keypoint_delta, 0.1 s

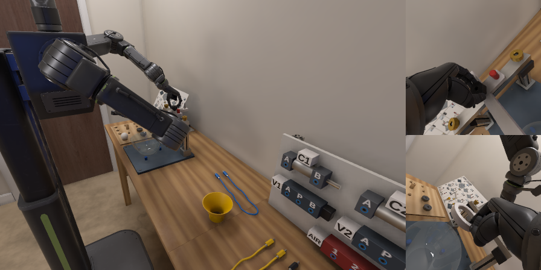R -280 371 939, 10 88 46, 19 -47 86, 0, tips 18 37 68, 15 41 105, 5 37 62, -9 34 56, -19 32 50. L -150 340 1054, -1 100 1, -92 -1 -39, 26, tips 20 -21 104, 18 -60 105, 4 -57 105, -8 -36 47, -18 -35 43. Base. Camera 590, 1 44 90, 100 -2 0

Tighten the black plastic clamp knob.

R501500499500500500500499500t500500499i500500500m500500500r500500500l500500501 L500501500516500512489499485t492469487i500518495m501512496r500500500l500501500 B500500500
